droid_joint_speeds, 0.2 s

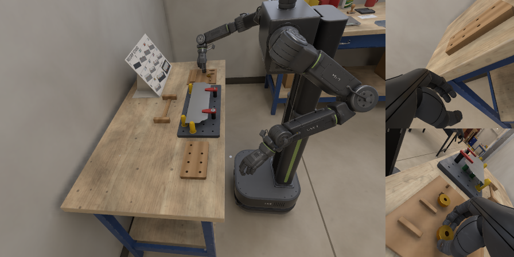R joints 38 64 -54 67 114 -75 -103, 441 -411 875, 0 1 -100, -1 100 1, 22, tips 13 21 104, 20 55 105, 5 56 105, -8 36 47, -18 35 43. L joints -61 8 31 130 14 -31 23, 194 422 850, 14 9 -99, -85 -50 -17, 22, tips 13 -22 104, 20 -57 105, 5 -57 105, -8 -34 55, -18 -33 50. Torso joints 809. Base. Camera 273 950 1593, 17 -72 -68, -99 -13 -11

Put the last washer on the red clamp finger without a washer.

[0.00, 0.00, 0.00, 0.00, 0.00, 0.00, 0.00, 0.90, -0.011, -0.065, 0.018, 0.005, 0.025, 0.007, 0.001, 0.026, 0.008, 0.000, 0.000, 0.000, 0.000, 0.000, 0.000, 0.00, 0.00, 0.00, 0.00, 0.00, 0.00, 0.00, 0.73, 0.000, 0.000, 0.000, 0.000, 0.000, 0.000, 0.000, 0.000, 0.000, 0.000, 0.000, 0.000, 0.000, 0.000, 0.000, 0.000, 0.000, 0.000, 0.00]
